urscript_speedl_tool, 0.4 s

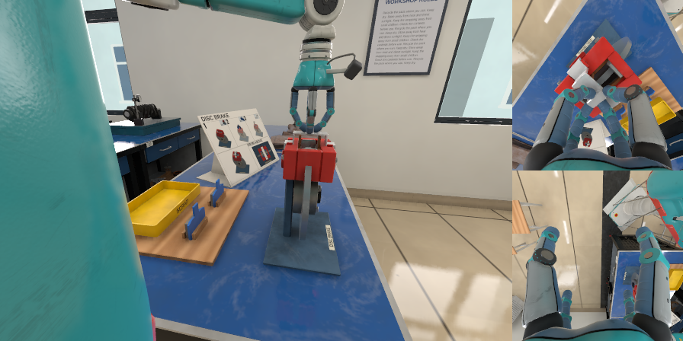R 355 -225 -107, 0 100 0, -55 0 84, 126, tips 0 -73 123, 72 0 123, 0 72 123, -72 0 123. L 115 75 467, 1 100 0, -20 0 -98, 24, tips 0 19 122, 13 0 123, 0 -18 122, -9 0 122. Base. Head 57 21. Camera 1158, 0 35 94, 100 0 0

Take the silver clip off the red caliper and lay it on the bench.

speedl(in_tool([-0.001, 0.000, 0.000, 0.00, 0.00, 0.00]), a=5) # right
rq_move(0) # right
set_thumb([0.000, 0.000, 0.000]) # right
set_index([0.000, 0.000, 0.000]) # right
set_middle([0.000, 0.000, 0.000]) # right
set_ring([0.000, 0.000, 0.000]) # right
speedl(in_tool([0.003, 0.002, -0.015, 0.00, 0.00, 0.00]), a=5) # left
rq_move(237) # left
set_thumb([0.000, -0.004, -0.003]) # left
set_index([-0.004, 0.000, -0.006]) # left
set_middle([0.000, 0.003, -0.003]) # left
set_ring([0.003, 0.000, -0.004]) # left
set_base([0.000, 0.000, 0.000])
set_head([0.00, 0.00])
